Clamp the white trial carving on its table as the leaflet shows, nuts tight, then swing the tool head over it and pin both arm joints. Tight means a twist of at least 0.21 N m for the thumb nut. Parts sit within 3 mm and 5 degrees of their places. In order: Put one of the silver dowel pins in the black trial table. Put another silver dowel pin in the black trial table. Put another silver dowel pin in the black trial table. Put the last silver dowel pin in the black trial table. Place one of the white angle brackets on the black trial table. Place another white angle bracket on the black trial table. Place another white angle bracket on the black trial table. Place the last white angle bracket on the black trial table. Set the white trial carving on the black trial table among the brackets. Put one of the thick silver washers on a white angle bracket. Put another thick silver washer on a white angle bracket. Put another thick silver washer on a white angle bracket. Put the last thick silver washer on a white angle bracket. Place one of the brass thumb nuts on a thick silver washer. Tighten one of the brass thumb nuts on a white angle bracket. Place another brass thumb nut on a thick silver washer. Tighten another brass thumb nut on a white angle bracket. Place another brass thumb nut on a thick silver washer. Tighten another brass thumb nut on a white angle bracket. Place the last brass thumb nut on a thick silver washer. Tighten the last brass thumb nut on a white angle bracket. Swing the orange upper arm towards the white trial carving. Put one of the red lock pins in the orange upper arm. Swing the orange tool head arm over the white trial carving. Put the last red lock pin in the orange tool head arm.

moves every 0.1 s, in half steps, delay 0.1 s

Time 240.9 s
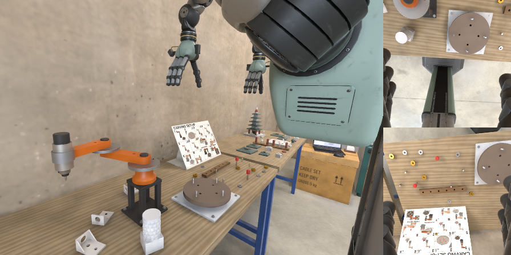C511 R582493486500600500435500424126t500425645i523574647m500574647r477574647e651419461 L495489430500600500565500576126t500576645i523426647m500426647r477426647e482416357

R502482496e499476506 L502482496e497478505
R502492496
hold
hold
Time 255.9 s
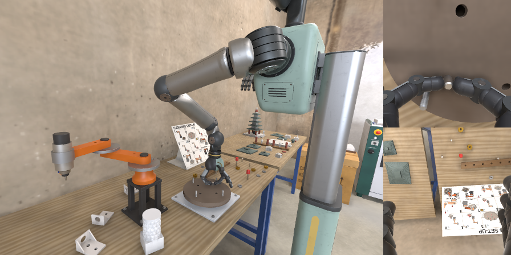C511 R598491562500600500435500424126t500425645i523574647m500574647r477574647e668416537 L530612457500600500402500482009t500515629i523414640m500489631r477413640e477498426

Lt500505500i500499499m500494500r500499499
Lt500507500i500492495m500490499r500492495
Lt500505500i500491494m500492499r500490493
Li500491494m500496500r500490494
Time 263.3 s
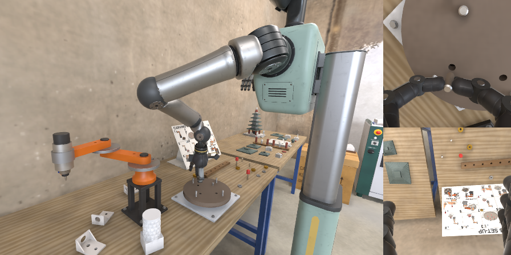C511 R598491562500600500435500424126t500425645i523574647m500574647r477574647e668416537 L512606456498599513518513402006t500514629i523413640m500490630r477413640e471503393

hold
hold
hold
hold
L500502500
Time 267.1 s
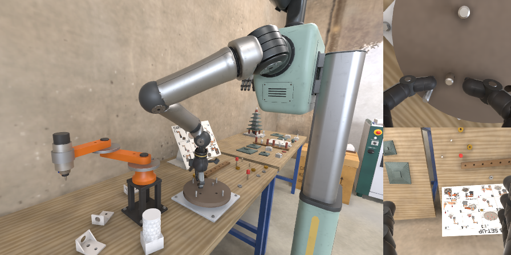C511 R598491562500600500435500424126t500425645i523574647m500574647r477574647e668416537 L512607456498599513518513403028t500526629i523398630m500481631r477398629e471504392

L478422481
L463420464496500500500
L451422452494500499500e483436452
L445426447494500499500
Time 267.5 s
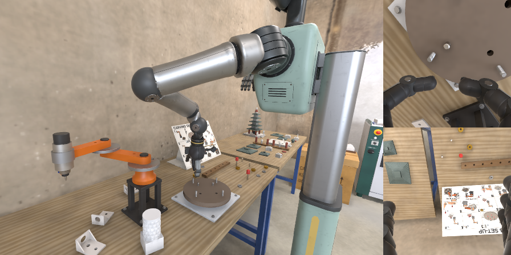C511 R598491562500600500435500424126t500425645i523574647m500574647r477574647e668416537 L503588448498599510518510402024t500522629i523398629m500481631r477398629e468493384

L440428444494500499500
L440430444494500499500
L440432447494500499500
L441432449494500499500e508436448
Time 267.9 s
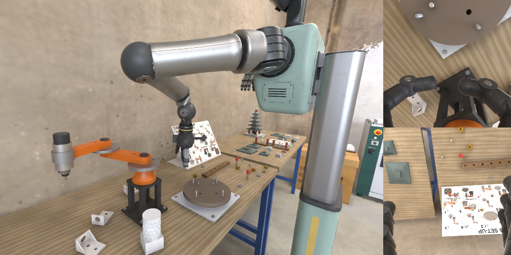C511 R598491561500600500435500424126t500425645i523574647m500574647r477574647e668416537 L491574438499600507518507402023t500522629i523398629m500481631r477398629e468481367

L444436453492500498500e507430458
L447440455494500499500e512444458
L457448458494500499500e516456463
L465458465e514464475
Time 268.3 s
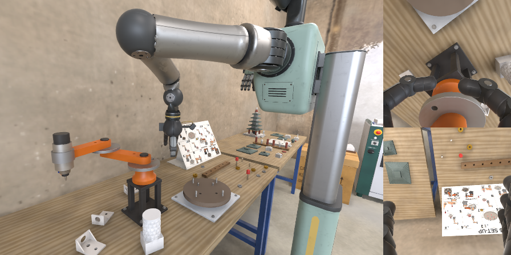C511 R598491561500600500435500424126t500425645i523574647m500574647r477574647e668416537 L480562428500600503518503402023t500522629i523398629m500481631r477398629e471468357

L472468473496500500500e508472482
L479478479496500500500e505480496
L489486487
L496492495
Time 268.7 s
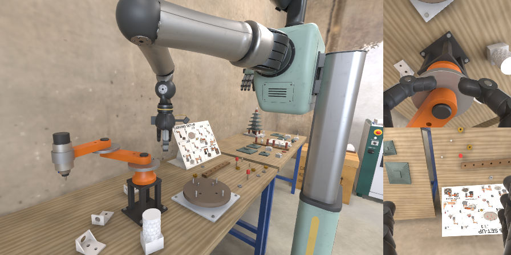C511 R598491561500600500435500424126t500425645i523574647m500574647r477574647e668416537 L475556424501600500518500402023t500522629i523398629m500481631r477398629e473464354

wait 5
L503500499
hold
hold
L503498499
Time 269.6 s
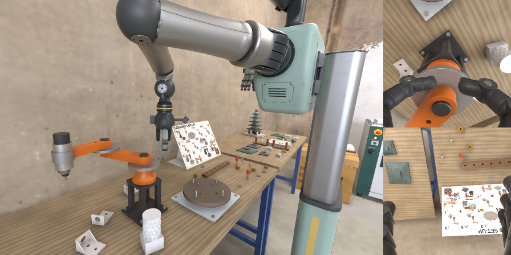C511 R598491561500600500435500424126t500425645i523574647m500574647r477574647e668416537 L475556424500600500518500402023t500522629i523398629m500481631r477398629e472464354

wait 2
Ri500505498r500505498
Ri500514493r500514493
Ri500523487r500523487
hold
Ri500513491r500513491
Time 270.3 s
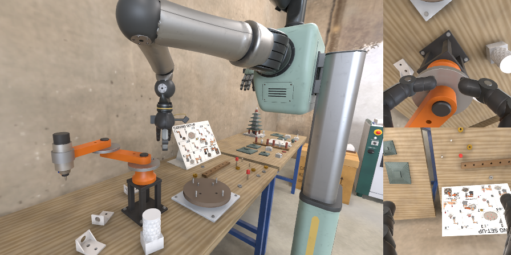C511 R598491561500600500435500424126t500425645i523590639m500574647r477590639e668416537 L475556424500600500518500402023t500522629i523398629m500481631r477398629e472464354

Ri500510492r500510492
hold
hold
hold
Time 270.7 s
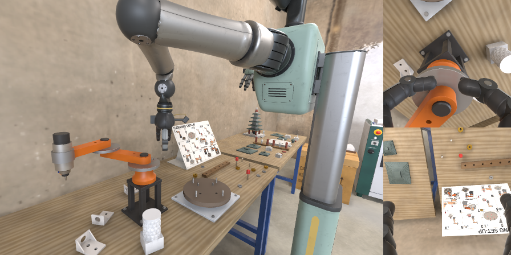C511 R598491561500600500435500424126t500424645i523602629m500574647r477602629e668416537 L475556424500600500518500402023t500522629i523398629m500481631r477398629e472464354

R503500499
R507504504
R511510509501502503500
R517516511501504503500e512512502
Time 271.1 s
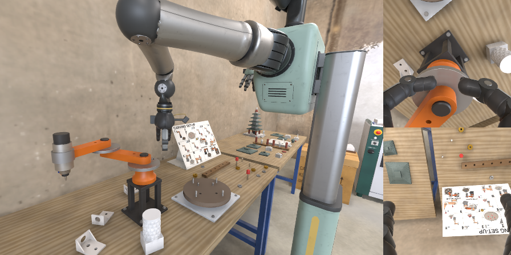C511 R599493563499600500435500424126t500424645i523603629m500574647r477603629e669417537 L475557424500600500518500402023t500522629i523398629m500481631r477398629e472464354

R521522516501506503500e513512501
R523528520501506503500e517518502
R528536520500508504500e522526505
R531542522500508504500e525530505
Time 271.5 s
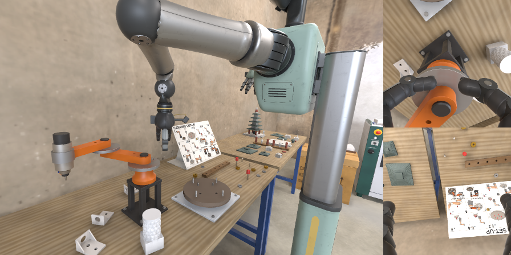C511 R604500567497600500431498428126t500424645i523603629m500574647r477603629e673422538 L475556424500600500518500402023t500522629i523398629m500481631r477398629e472464354

R531550522500508504500e526536507
R532560520501508503500e525542509
R532566517501506503500e525544509
R527574513500506504500
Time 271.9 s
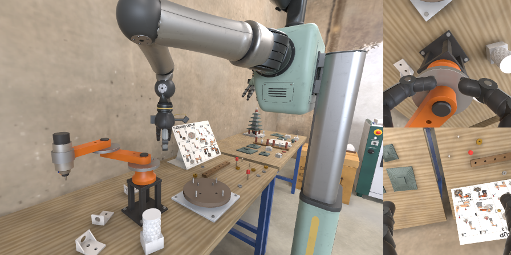C511 R610512571494600500428496431126t500424645i523603629m500574647r477603629e679431539 L475557424500600500518500402023t500522629i523398629m500481631r477398629e472464354

R524580506498504504500
R521586500498502504500e517558514
R515590494498502504500e516566516
R509592489e511568517
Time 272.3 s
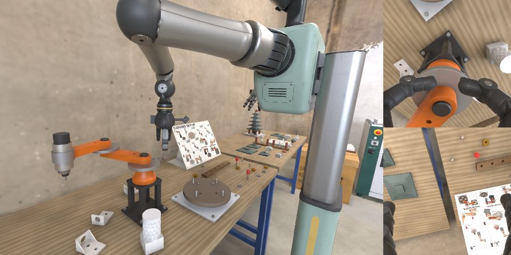C511 R614531572491600498426492433126t500424645i523603629m500574647r477603629e684443541 L475556424500600500518500402023t500522629i523398629m500481631r477398629e472464354

R503592481497498501500e505566519
R497594473497496501500e498562520
R492592468500494500500e494562519
R488586464500492500500e487562520
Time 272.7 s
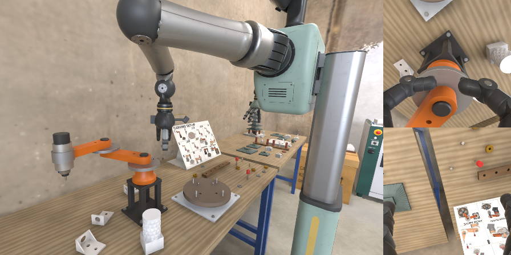C511 R613552568491600496428491431126t500424645i523603629m500574647r477603629e684457545 L475556424500600500518500402023t500522629i523398629m500481631r477398629e472464354

R485580462499490497500e482556524
R484576459499490497500e480552523
R484570459501488498500e479546521
R486564460504488497500
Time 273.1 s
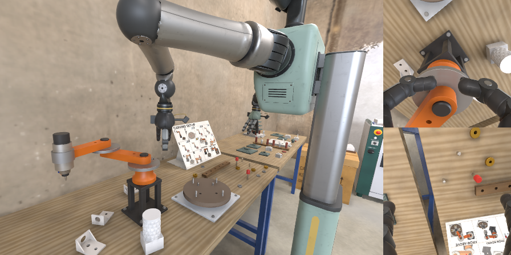C511 R609569559493600494434491426126t500424645i523603629m500574647r477603629e680468550 L475557424500600500518500402023t500522629i523398629m500481631r477398629e472464354

R486556463504488497500
R488550464502486496500e473536519
R490542469504486497500e471530519
R490538472505488496500e471520520
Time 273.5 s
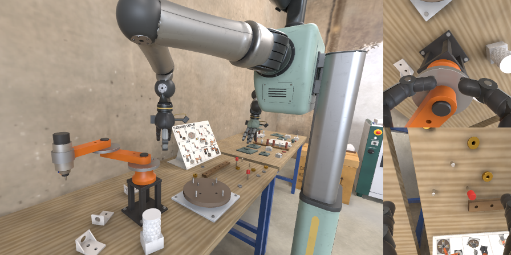C511 R606580552496600496441495419126t500424645i523603629m500574647r477603629e675475554 L475556424500600500518500402023t500522629i523398629m500481631r477398629e472463354

R494532474505488496500e472518517
R496524477504490497500e477512512
R501520482504492497500e479512509
R501516487504492497500e484508509
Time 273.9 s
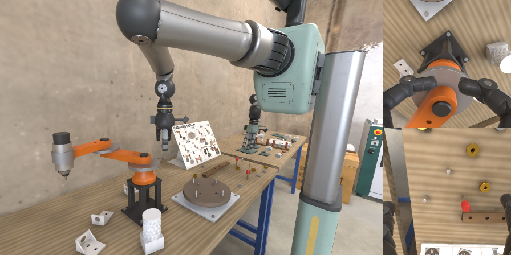C511 R605587548499600499448499415126t500424645i523603629m500574647r477603629e670478556 L475556424500600500518500402023t500522629i523398629m500481631r477398629e472464354

R502512488501494498500
R499506493501496498500
R500502496
hold
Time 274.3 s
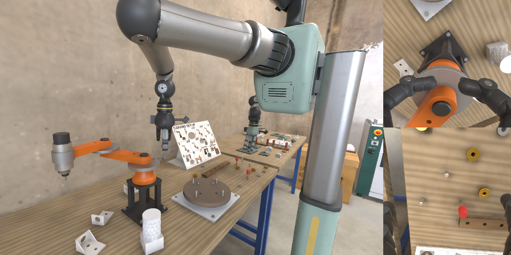C511 R605588546501600500450500413126t500424645i523603629m500574647r477603629e668480557 L475556424500600500518500402023t500522629i523398629m500481631r477398629e472464354

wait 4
R503498499
hold
R502498496
hold
hold
R503484499t500503500m500497500
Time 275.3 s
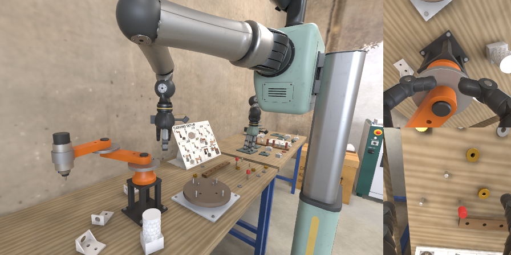C511 R605588546501600500450500413126t500424645i523603629m500574647r477603629e668479557 L475556424500600500518500402023t500522629i523398629m500481631r477398629e472464354

R502470501t500506500m500494500
R504460500502500501500t500509500m500491500
R507458499t500510500m500490500
R514456503t500510500m500490500
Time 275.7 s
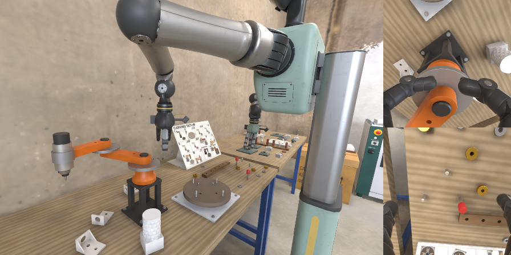C511 R606581547500600501450501413114t500433645i523603629m500564647r477603629e671476556 L475556424500600500518500402023t500522629i523398629m500481631r477398629e472464354

R524462506t500508500m500489500
R534482509499500502500t500507499m500489499
R538500510t500506499m500489499
R536518509t500506500m500489500
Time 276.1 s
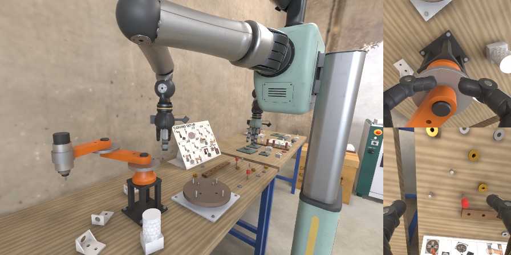C511 R612576549499600500450500413092t500442645i523603629m500551646r477603629e679472551 L475556424500600500518500402023t500522629i523398629m500481631r477398629e472464354

R529530509t500507500m500489496
R516538509t500508500m500489491
R505540503498502499500t500509500m500489487
R492540498497504496500t500509498m500490488
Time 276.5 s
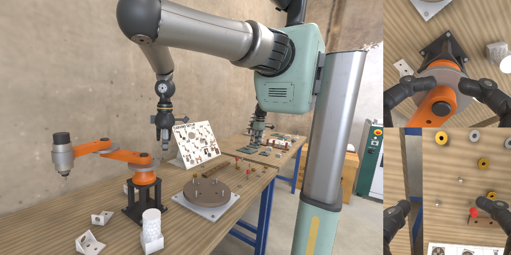C511 R616584550500600499450499414070t500449645i523603629m500537639r477603629e679473551 L475556424500600500518500402023t500522629i523398629m500481631r477398629e472464354

R482536492t500509494m500490492
R475534488499502497500t500509491m500489496
R474534485497504496500t500509489m500490499
R472532485t500509488m500495500
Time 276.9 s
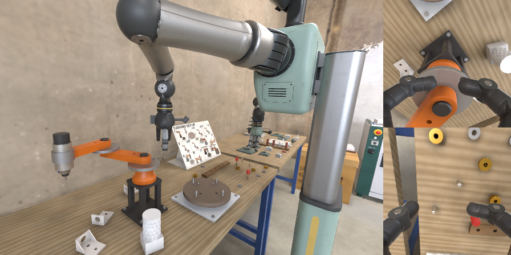C511 R612591549502600498448499415050t500459639i523603629m500526631r477603629e670479556 L475556424500600500518500402023t500522629i523398629m500481631r477398629e472464354

R474530485501500498500t500510491m500495500
R478532490t500509495e459522516
R482536490502498501500t500508499
R490538497504496505500t500506500
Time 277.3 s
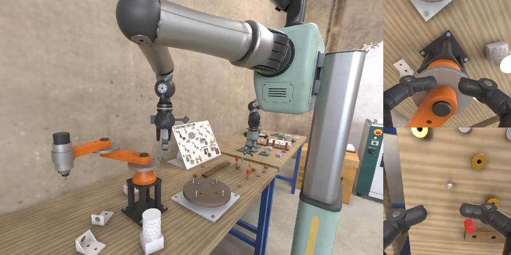C511 R606599547503600498447500415033t500470628i523603629m500521631r477603629e663484559 L475557424500600500518500402023t500522629i523398629m500481631r477398629e472464354

R498542499504494505500t500507501
R503542499503496504500t500502500i500499501m500498499r500499501
R502540496t500504498i500496504m500492496r500496504
R501534498t500501500i500500501m500499500r500500501
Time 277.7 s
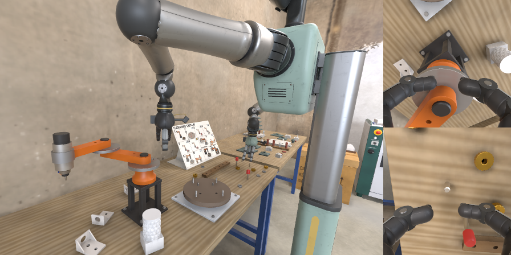C511 R605609546501600500450501413024t500476629i523602630m500518630r477602630e660488559 L475556424500600500518500402023t500522629i523398629m500481631r477398629e472464354

R500526500t500501500m500499500
R499512497t500502501m500504502
R501502498i500501499r500501499
hold
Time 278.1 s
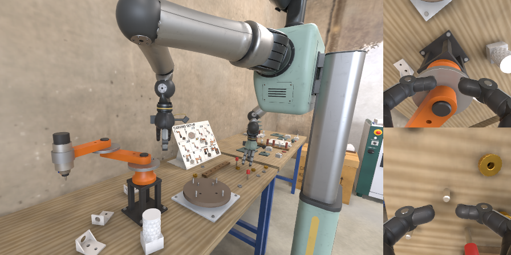C511 R605613546501600500450501413023t500477629i523601630m500518630r477601630e659490559 L475557424500600500518500402023t500522629i523398629m500481631r477398629e472464354

Ri500502498r500502498
R501500498
R501508498501500503500
R501520498
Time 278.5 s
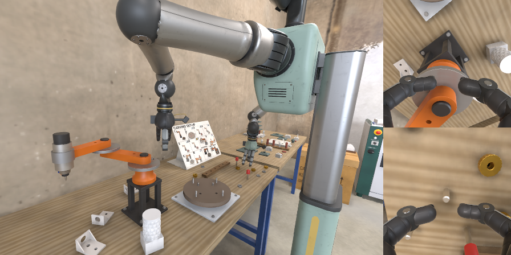C511 R605614546500600500450500413023t500479629i523601631m500519630r477601631e659490559 L475556424500600500518500402023t500522629i523398629m500481631r477398629e472464354

R502528496
R501528498
R502524496
R503516499
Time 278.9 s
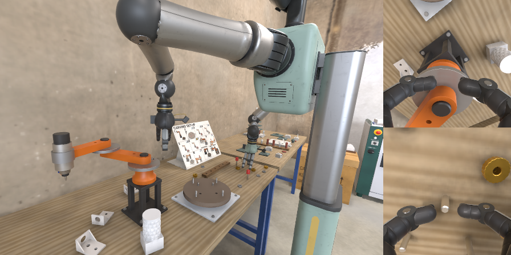C511 R605620546500600500450500413023t500479629i523601631m500519630r477601631e657494559 L475556424500600500518500402023t500522629i523398629m500481631r477398629e472464354

R501508498
hold
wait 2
Rt500504500i500502498m500497500r500502498
Rt500505500m500495500
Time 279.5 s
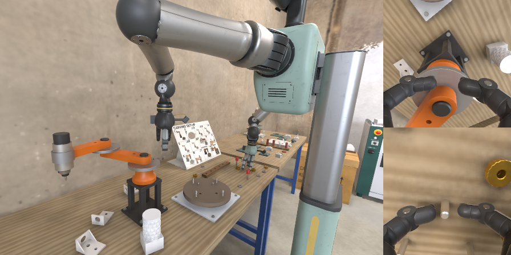C511 R605621546500600500450500413021t500480629i523601631m500518630r477601631e656494559 L475556424500600500518500402023t500522629i523398629m500481631r477398629e472464354

Rt500505500
Rt500504500i500502498m500495500r500502498
Rt500503500m500495500
Rt500503500m500495500
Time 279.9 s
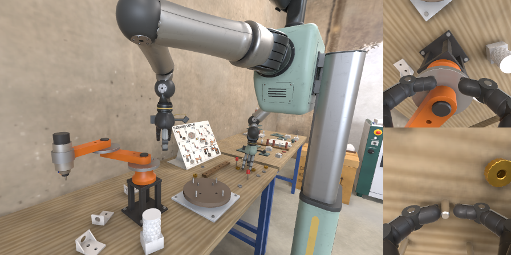C511 R605621546500600500450500413011t500484629i523600631m500513630r477600631e657494559 L475556424500600500518500402023t500522629i523398629m500481631r477398629e472464354

Rt500504499m500495500
Rt500504499m500495500
Rt500500499m500498499
Rt500501498i500499500m500496497r500499500
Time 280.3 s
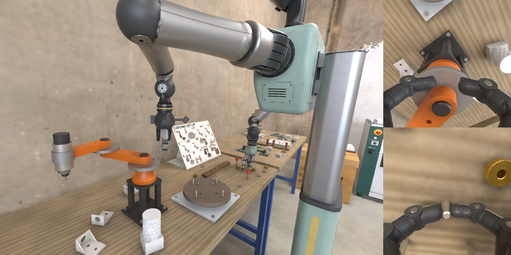C511 R605621546500600500450500413007t500486630i523600631m500510631r477600631e657494559 L475556424500600500518500402023t500522629i523398629m500481631r477398629e472464354

Ri500497502r500497502
Rt500503498i500496503m500495497r500496503
Ri500498501m500496499r500498501
R501490498t500503499
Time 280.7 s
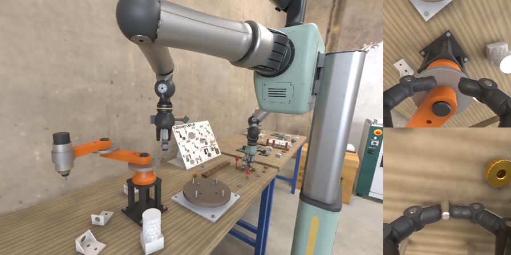C511 R605621546500600500450500413006t500486629i523592638m500509630r477592638e657494559 L475556424500600500518500402023t500522629i523398629m500481631r477398629e472464354

R501474498i500502499r500502499
R497454494500496500500
R491436484500492500500
R479432463500488500500
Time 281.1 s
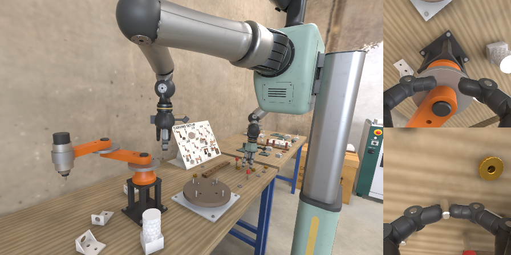C511 R604612545500600500453500412006t500486629i523593637m500509631r477593637e659490559 L475556424500600500518500402023t500522629i523398629m500481631r477398629e472464354

R466442438500486500500
R453454419500486500500e448512515
R444466414501486498500
R442476415501484498500
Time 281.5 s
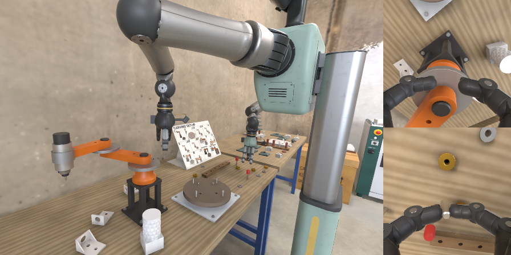C511 R593601527500600501464501407006t500486629i523594636m500509631r477594636e650492562 L475556424500600500518500402023t500522629i523398629m500481631r477398629e472464354

R441480413500484500500i500499501m500495497r500499501
R444482412500486500500
R446486411498486499500e378536494
R445488410498486499500e358518488
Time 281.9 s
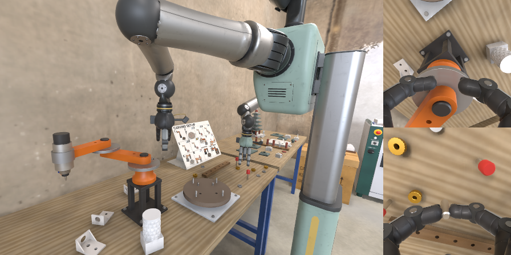C511 R580598508500600500474500403006t500486629i523593637m500509630r477593637e627501562 L475557424500600500518500402023t500522629i523398629m500481631r477398629e472464354

R444490407500486500500e336498478
R441492408500486500500e328482464
R440494410500486500500e334474449
R440492410500486500500e353480435
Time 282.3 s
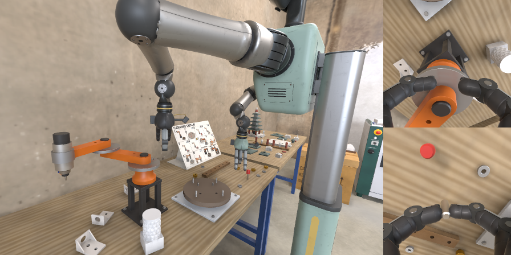C511 R568597491499600500483500401006t500486629i523593637m500509630r477593637e591499555 L474557424500600500518500402023t500522629i523398629m500481631r477398629e472464354

R443492409498484499500e372482422
R446494408498484499500e391488419
R445492410500486500500e401486414
R443492409500486500500e409478409
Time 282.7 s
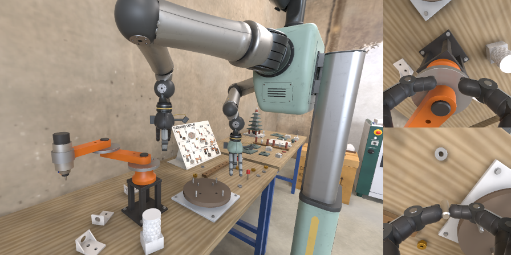C511 R553595469500600501496501400006t500486629i523593637m500509630r477593637e566495537 L475557424500600500518500402023t500522629i523398629m500481631r477398629e472464354

R444494412500486500500e428486412
R444496412500484500500
R444498414500484500500
R444506419497484501500
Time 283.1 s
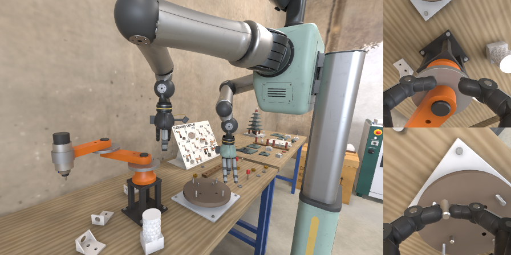C511 R542595452501600501506501400006t500486629i523593637m500509630r477593637e552494518 L474557423500600500518500402023t500522629i523398629m500481631r477398629e472464354

R447518423499484502500
R460530439499486502500e487528433
R479542463499490502500
R492544486499494502500
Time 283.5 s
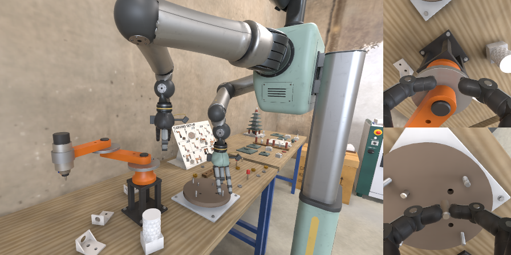C511 R532603439501600501517501401006t500486629i523593637m500509630r477593637e548499503 L474557423500600500518500402023t500522629i523398629m500481631r477398629e472463354

R499536497
R504520500
R504508500
hold
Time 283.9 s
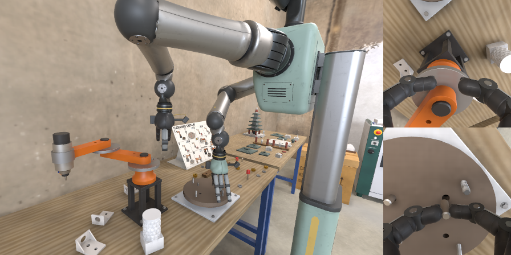C511 R532607439500600500517500401006t500486629i523593637m500509630r477593637e549502502 L475557424500600500518500402023t500522629i523398629m500481631r477398629e472463354

hold
hold
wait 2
R504498502
hold
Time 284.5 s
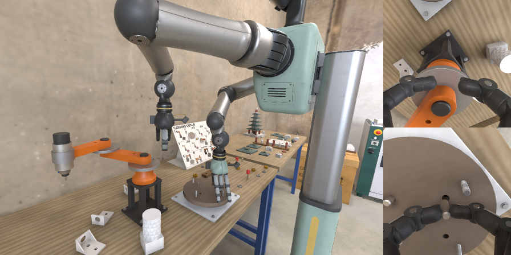C511 R532607439500600500517500401006t500486629i523593637m500509630r477593637e549502502 L475557424500600500518500402023t500522629i523398629m500481631r477398629e472463354

hold
hold
R503500499497500501500
R503502499491500500500e510512519
R503504499491500500500e516520525
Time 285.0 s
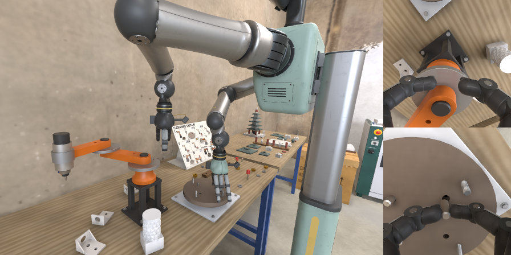C511 R532607438500600499517499402006t500486629i523593637m500509630r477593637e550503504 L475557424500600500518500402023t500522629i523398629m500481631r477398629e472463354

R500506500493500501500
R501508498e511518509
R503508499
R504508500
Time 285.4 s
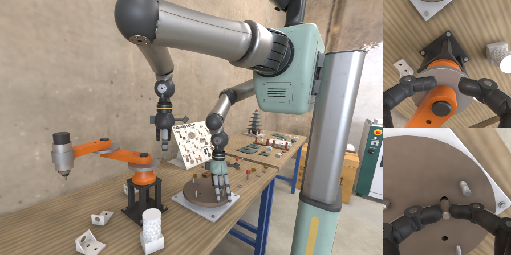C511 R532609438500600494517494402006t500486629i523593637m500509630r477593637e553507506 L475557424500600500518500402023t500522629i523398629m500481631r477398629e472464354

R504508500
R503508499
R502506501
R502506501
